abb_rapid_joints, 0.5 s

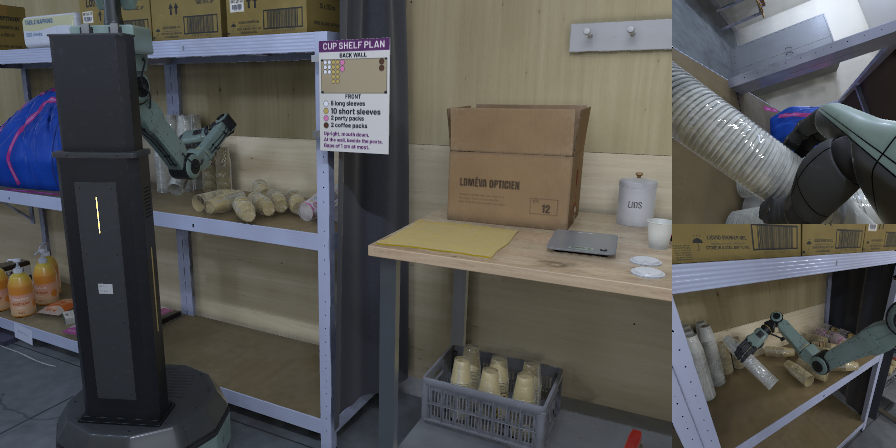R joints 15 38 82 66 -100 -100, 729 50 1012, 51 38 -77, -23 92 30, 61, tips 20 16 149, 27 96 150, 5 96 150, -16 96 145. Torso joints 603. Base. Camera -1814 -900 1326, 97 11 -23, 11 -99 -1
MoveAbsJ [14.6,38.4,82.0,66.4,-100.5,-99.7], vmax, fine, tool0;
g_MoveTo 61.1;
Set_thumb [20.5,16.1,148.8];
Set_index [26.6,96.3,150.0];
Set_middle [5.0,96.3,149.6];
Set_ring [-16.1,96.3,145.3];
Set_torso [603.5];
Set_base [0.0,0.0,0.0];

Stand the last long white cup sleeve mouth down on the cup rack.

MoveAbsJ [11.4,33.0,91.1,70.1,-85.8,-124.5], vmax, fine, tool0;
g_MoveTo 46.3;
Set_thumb [19.5,57.1,138.8];
Set_index [27.2,71.6,145.2];
Set_middle [5.1,83.8,146.6];
Set_ring [-15.9,90.4,144.5];
